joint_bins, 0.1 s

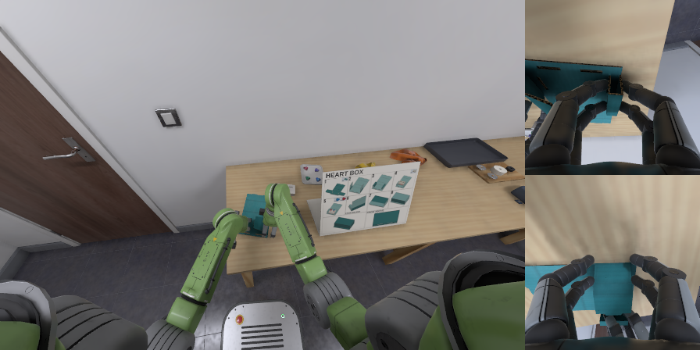R joints -19 -16 49 74 138 130 -15, 444 -54 32, 2 9 -100, -98 21 0, 50, tips 18 -33 147, 18 32 146, -18 37 147, -18 -37 147. L joints -21 -44 72 67 19 -84 -53, 466 74 26, 42 -6 -91, 15 99 0, 13, tips 18 17 145, 18 -12 146, -18 -14 146, -18 15 146. Torso joints 730. Base. Head -3 49. Camera 110 -4 774, 65 -4 -76, -6 -100 0

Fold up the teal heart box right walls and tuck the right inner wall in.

129 127 129 129 128 129 126 101 128 128 128 128 128 128 128 128 128 128 129 128 128 128 128 128 128 128 128 0 128 128 128 128 128 128 128 128 128 128 128 128 128 128 128 128 128 128
